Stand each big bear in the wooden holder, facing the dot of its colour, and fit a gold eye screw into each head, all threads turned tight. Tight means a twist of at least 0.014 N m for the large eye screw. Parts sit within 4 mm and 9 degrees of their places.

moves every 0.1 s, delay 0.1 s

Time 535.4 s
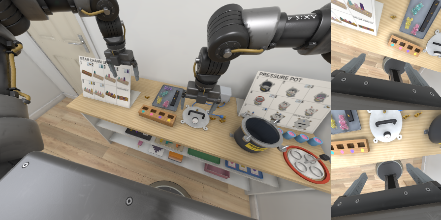C550 R533591327500600500597500475110e588511303 L451579370500600500597500475110e406505329

hold
R500498500 L500497500
R500492500e500492500 L500491500e500492500
R500483499e500483500 L500484499e500484500
R500477499e500478499 L500477499e500478500
R500475499e500477499 L500474499e501477499
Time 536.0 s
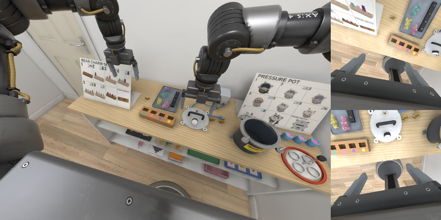C550 R533590327500600500597500475110e588511302 L451578370500600500597500475110e406506329

R500477500e500478499 L501477500e501478500
R500479500e500479500 L501480500e500480500
R500479500e500479500 L500480500e500479500
R500479500e500479500 L500479500e500479500
R500479500e500479500 L500478500e500479500
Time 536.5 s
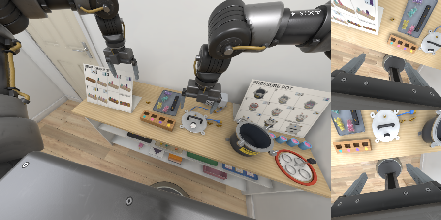C550 R533589327500600500597500475110e588511302 L451577370500600500597500475110e406505329

R500482500e500481501 L500481500e500481501
R501487500e501485502 L500487500e499484502
hold
R500500500
hold
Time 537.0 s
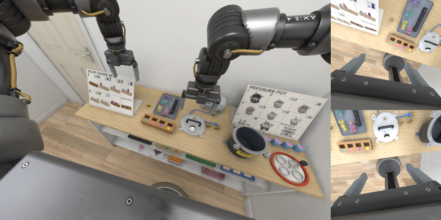C550 R533591327500600500597500475110e588511303 L451579371500600500597500475110e406505330

hold
hold
B500500499
B500500489
B500500473
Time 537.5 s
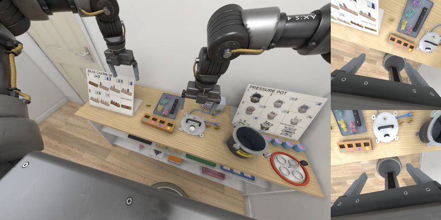C550 R533591327500600500597500475110e588511303 L451579371500600500597500475110e406505329

R502500500 L502500500 B500500457
L505499500 B500500445
R504500499 B500500436
B500500434
B500500436
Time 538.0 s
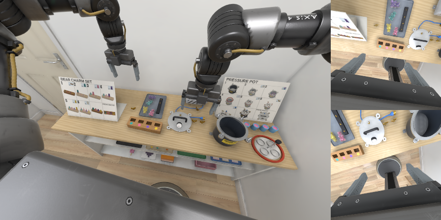C550 R533591327500600500597500475110e586511305 L451579371500600500597500475110e403505327

L499500499 B500500445
B500500457
L498500499 B500500474
B502500489
R497499500 L496500500 B512500492
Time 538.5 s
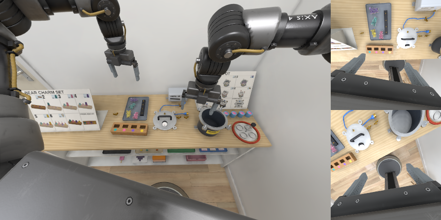C550 R533591327499600500597501475110e587511303 L451579370499600500597501475110e405505329

B527500485
L501502504 B540499476
B544499472
L506502506 B542499474
R502500499 B531499481
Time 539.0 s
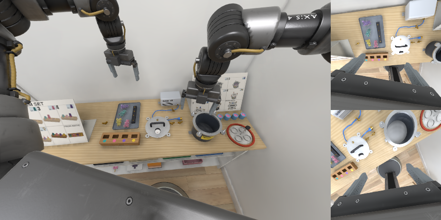C550 R533591327500600499597500475110e586510300 L451579370500600500597500475110e404505325

L497496493 B515500491
hold
hold
hold
hold
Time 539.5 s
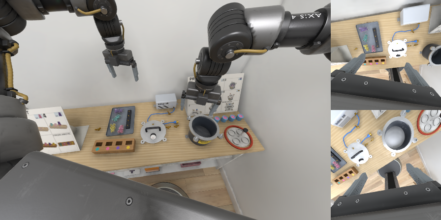C550 R533591325500600499597500475110e588510299 L450579368499600500597500475110e404505325

hold
R504506511
hold
hold
hold
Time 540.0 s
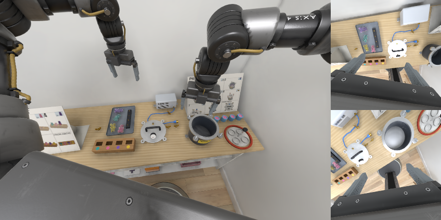C550 R533591327499600499597500475110e587511301 L451580370499600499597500475110e406505328

L497505497502509498460e495498497
R502501501 L495518504502520497460e489499494
L489531508503530496460e481508495
L484537509504537494460e473518497
L480539505505543494460e470525498
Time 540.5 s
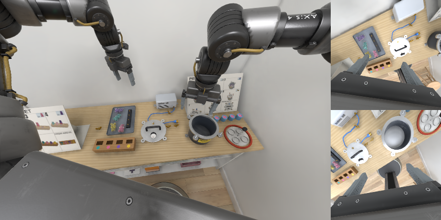C550 R533591327499600500597501475110e587510302 L447588372505600502583497444083e401506327

L479540502506546495469e469532499
L480540503506546496500e472535499
L480541505506545497500e477537500
L480542505506544498500e482534500
L480540504505544499500e488530501
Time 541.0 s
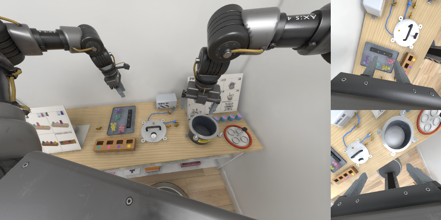C550 R533591328500600500597500475110e588511303 L438608374515599503521500402045e388523328

L480539502505544499500e493526502
L479538501505543500500e497524503
L478537501504543501500e500522504
L478536502504544502500e504521506
R500500500 L479536502503544502500e506522507
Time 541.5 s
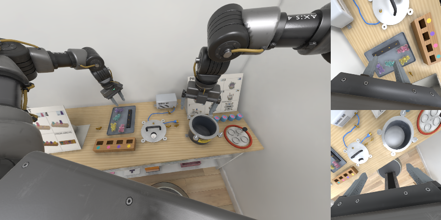C550 R533590327500600500597500475110e588511303 L425631376517599497437508423045e384537330

L479536501502544503500e510522509
L478535501501544503500e513522510
L479534503500543504500e517521511
L481532503499539504500e519522511
L483527503498536504500e519522509
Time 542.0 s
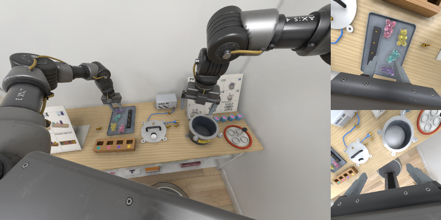C550 R533591327500600500597500475110e588510303 L413651377505599488400504494045e391548335

L488521504498530503500e519518508
L491520502498524503500e518518507
L494515502498517502500e515514506
L497509502498512501500e512508505
L499505501499507501500
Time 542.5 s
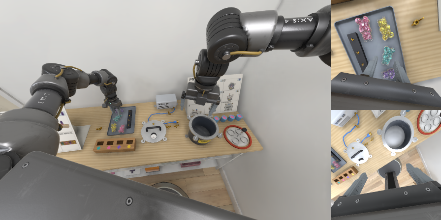C550 R533592327500600500597500475110e588511303 L408662379494599484408501538045e401560339

hold
hold
hold
hold
hold
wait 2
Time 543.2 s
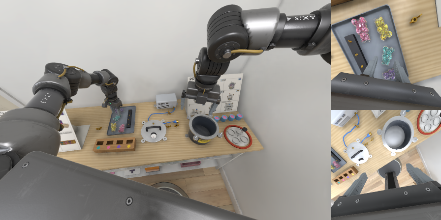C550 R533591327500600500597500475110e588511303 L407663379493598484409501542045e402560339

L501499501
hold
L500500500
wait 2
L500501500
L500502502
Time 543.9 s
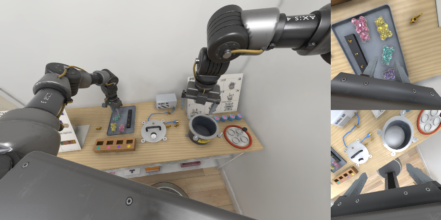C550 R533591327500600500597500475110e588511303 L408663379493598484409501542045e403560340

L500503503500499500500
L499504503
L499504503
L499503503
L499503502
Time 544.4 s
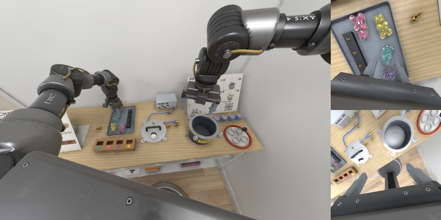C550 R533591327500600500597500475110e588511303 L407664381493598484409501541045e405562340

L500504501
L500505500
L500506499
L500506499
L500505500
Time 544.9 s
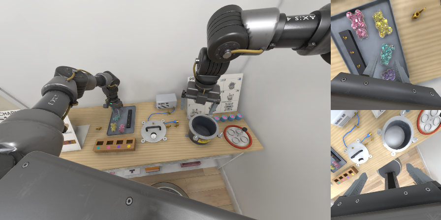C550 R533591327500600500597500475110e588511303 L407667381493598484409501541045e407565340

L500504500
L500505500
L500506500
L500505500
L500504500e500508499
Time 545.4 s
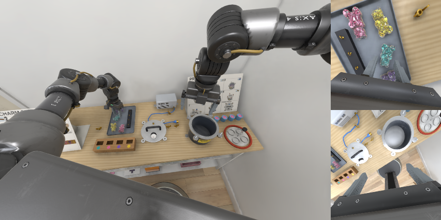C550 R533591327500600500597500475110e588511303 L407670381493598484409501541045e408567340

L500504500e501508499
L500505500
L500505500
L500505500
L500505500
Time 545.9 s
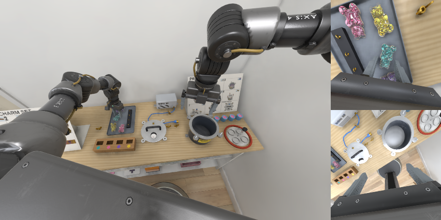C550 R533591327500600500597500475110e588511303 L407672381493598484409501541045e409570340

L500506500
L500506500
L500505500
L500505500
L500500500
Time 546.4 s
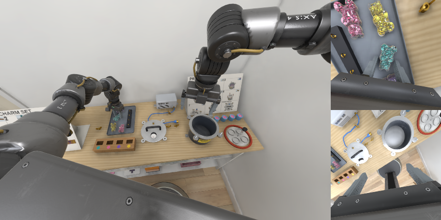C550 R533591327500600500597500475110e588511303 L407675381493598484409501541045e411573340

hold
L500500501
hold
hold
hold
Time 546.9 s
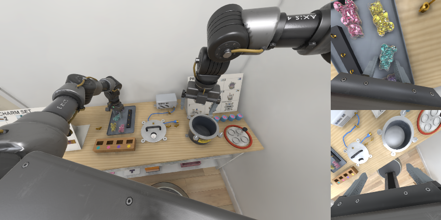C550 R533591327500600500597500475110e588511303 L407675381493598484409500541045e411572340

L500500500500500500460
L500500500500500500460
L500500500500500500460
L500500500500500500490
L500500500500500500490
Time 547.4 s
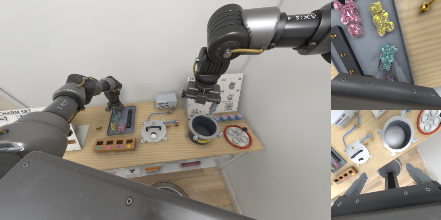C550 R533591327500600500597500475110e588511303 L407675382493598484409500541034e411573340

L500500500500500500490
L500500500500500500490
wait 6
L500500499
hold
hold
L500495499
L500489499501500499500
L500483499503499497500
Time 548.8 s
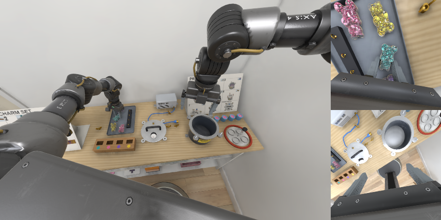C550 R533591327500600500597500475110e588511303 L407674381493598484409500541034e410572340

L499481498505499495500
L498479498509499491500
L498479498514499488500
L498480493518498487500
L497481489521498486500
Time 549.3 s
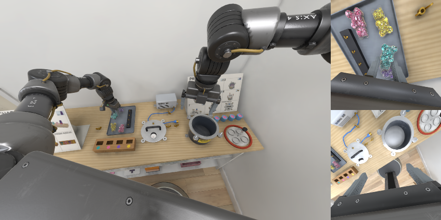C550 R533591327499600500597500475110e588511303 L406664380505600498409505540034e388562332

L497483484523498486500
L498486480523497487500
L498489477521497489500
L497492476519497491500
L497494476517497493500
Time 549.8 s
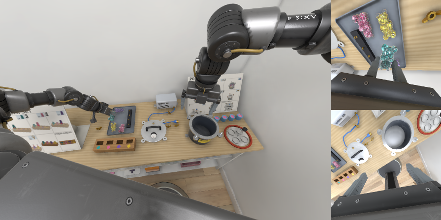C550 R533591327500600500597500475110e588511303 L405657373524591534409510539034e359559303

L497495477515497494500
L497496477514497495500
L497496478513497496500
L497496478512497496500
L496496478511497496500
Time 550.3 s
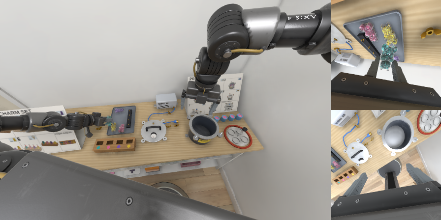C550 R533591327500600500597500475110e588511303 L403653360531573561407509537034e350558285

L496495476511496497500
L497494475512495497500
L497494472513494497500
L496494469513493497500
L496493465514491497500
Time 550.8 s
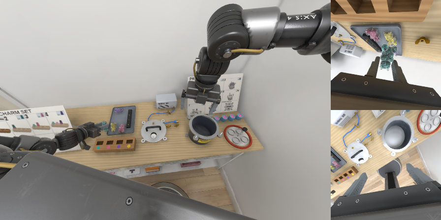C550 R533591327500600500597500475110e588511303 L401650346529556578405507530034e348560281

L496494464515490498500e510544504
L498497472512492499500e507542493
L499500482507494499500e502529482
L499499489505496500500e499519476
L499499490504496500500e498515474
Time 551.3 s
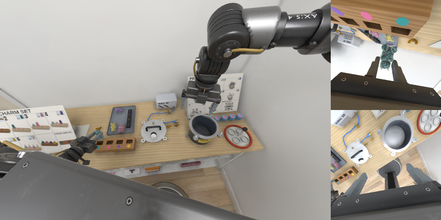C550 R533590327500600500597500475110e588510303 L399647331518538591402505518034e351576279

L499499490504496500500e499514472
L498499490504496500500e499513472
L498499489505497500500e500513473
L497499489505496500500e502513475
L497499488506494501500e505518466
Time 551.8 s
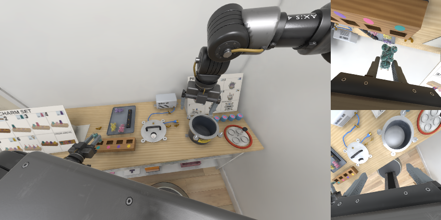C550 R533590327500600500597500475110e588511303 L398647325512531594401504511034e350583264

L497500485508491502500e510528453
L496500486509490502500e514529454
L496499490507491501500e514524466
L498500496504494501500e510515480
L500501499
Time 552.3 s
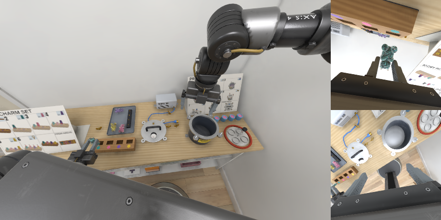C550 R533591327500600500597500475110e588511303 L396647319497518598400501496034e355595244

hold
hold
hold
L500502504
L499504509e501502500
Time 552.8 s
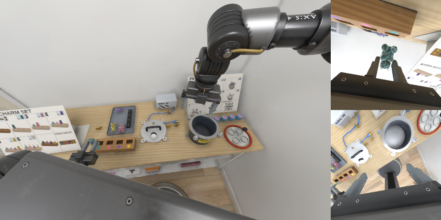C550 R533591327500600500597500475110e588511303 L396647318494517598400500494034e356597242

L499505512e502503499
L499506511e502503499
L499505509e502503499
L499503507e501502498
Le501501498
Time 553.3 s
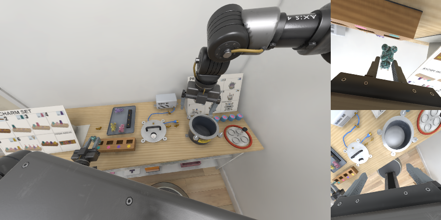C550 R533591327500600500597500475110e588511303 L395650324494517598400500494034e357599242

hold
hold
hold
L500501500
L501502500e501501496
L501503499500501501500e502502493
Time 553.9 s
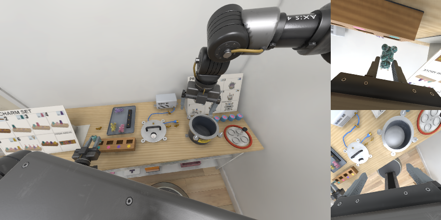C550 R533591327500600500597500475110e588511303 L395651325495517598400500494034e358599241

L500504499e503502492
L500505500e503503492
L500505500e504504492
L500504500e504504493
L500504500e504504493
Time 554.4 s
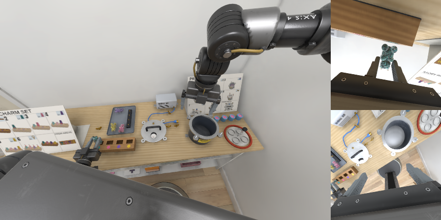C550 R533591327500600500597500475110e588511303 L396653325495517598400499495034e359601237

L500504499
L500504499
L500504500
L501504500
L501504500
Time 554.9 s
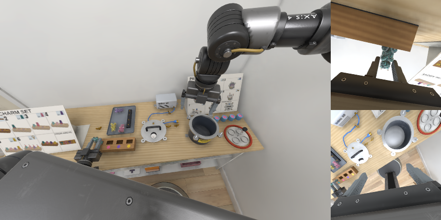C550 R533590327500600500597500475110e588511303 L396655325495517598400500495034e361602235

L500505500
L500505500
L500504500
L500503500
L500502500
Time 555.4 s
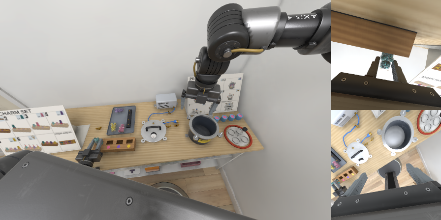C550 R533590327500600500597500475110e588511303 L396658325495517598400500495034e362604235

L500502500
L500504500
L501505500
L501504500
L500504499
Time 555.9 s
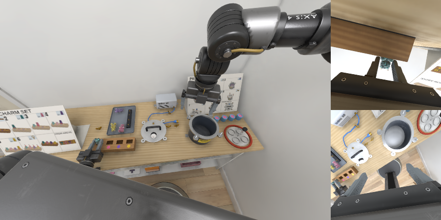C550 R533590327500600500597500475110e588511303 L396660325495517598400499495034e363605235

L500505499
L501505500
L501505500
L500505500
L500505500
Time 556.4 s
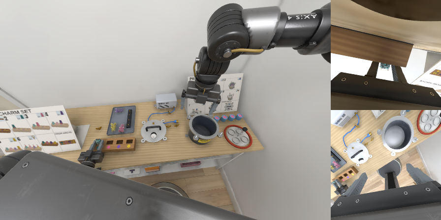C550 R533590327500600500597500475110e588511303 L396662325495517598400499495034e364607234

L500500500
hold
hold
hold
hold
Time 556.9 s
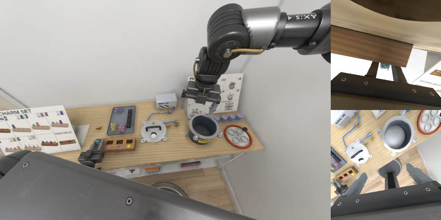C550 R533591327500600500597500475110e588511303 L396662325495517598400500495034e364607234

hold
L500500500500500500515
L500500500500500499511
hold
L500500500500500500500
hold
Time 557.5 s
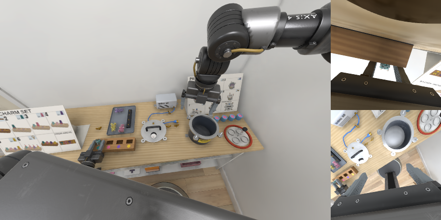C550 R533590327500600500597500475110e588511303 L396662325495517598400500495045e364607234

hold
L500492500500500500495
L501484501
L502479502499500501500
L504476504497500503500
L511478511492501505500
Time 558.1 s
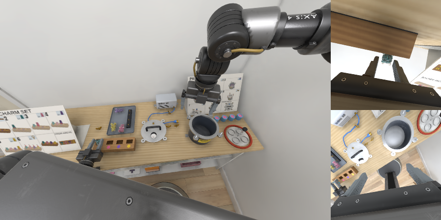C550 R533590327500600500597500475110e588511303 L396657325495518598400499495040e362603235

L518482520488503505500
L524492528484505503500
L527503533480507500500
L526509532477508498500
L521511528477508497500
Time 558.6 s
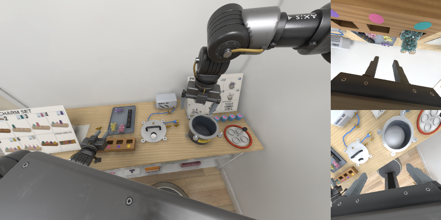C550 R533590327500600500597500475110e588511303 L406650337500541591400493503040e356597249

L514510521480506497500
L508508515484504498500
L506507511487503498500
L505506510488502497500
L504505509488502496500
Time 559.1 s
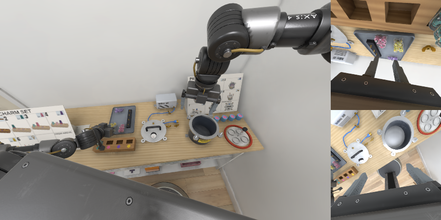C550 R533590327500600500597500475110e588511303 L414655348510568573401500514040e351581273

L503505508488501497500
L504506507486501497500
L505506507485501497500
L504505508483500498500
L504506508480499499500
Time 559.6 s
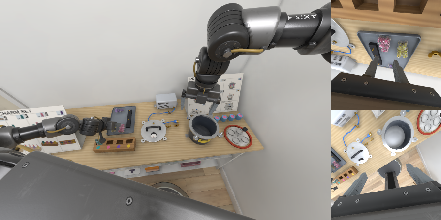C550 R533590327500600500597500475110e588511303 L416658353516582555402509515040e353579283

L504507508475499501500
L505508507472498502500e536517550
L505507507472497503500e538507553
L504507505475497504500e537497551
L504507503476497505500e536484551
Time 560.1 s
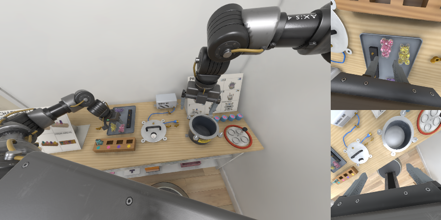C550 R533591327500600500597500475110e588511303 L418662357514598516401513506040e368587304

L504508501476497506500e539474551
L502507501478497506500e542474547
L501506501482497505500e540480537
L500505500487497504500e534488527
L501504499491498504500e528493519
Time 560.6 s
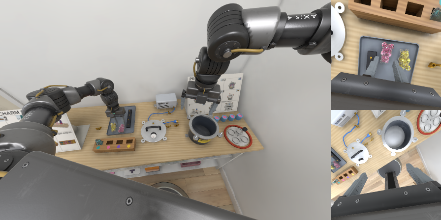C550 R533591327500600500597500475110e588511303 L419666358506597476400505496040e388576328

L501503499494499503500e520496513
hold
hold
hold
hold
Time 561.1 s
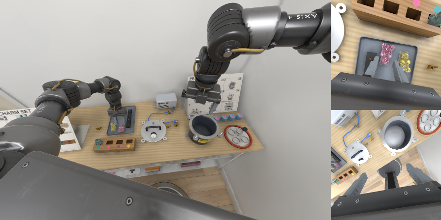C550 R533590327500600500597500475110e588510303 L420667358502594466400500493040e397574334

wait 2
L500501499
L499502498
L499503498499500500500e501498501
L499504498e502497502
L500504499e501497501
